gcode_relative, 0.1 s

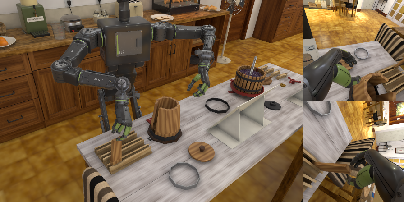R 583 -232 966, 3 -54 -84, 97 22 -11, 34, tips 15 22 124, 23 71 125, 6 71 125, -10 40 66, -21 39 60. L 476 222 1031, 2 -70 -71, -98 -13 11, 35, tips 15 -22 124, 24 -72 125, 6 -71 125, -10 -40 66, -21 -39 60. Base. Camera 1362 -444 1679, -75 36 -55, 41 91 4

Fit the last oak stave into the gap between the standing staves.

T1 G91 G1 X-0.1 Y-1.0 Z-10.3 A0.0 B0.0 C0.0 S33.5
T2 G91 G1 X0.0 Y0.0 Z0.0 A0.0 B0.0 C0.0 S34.2
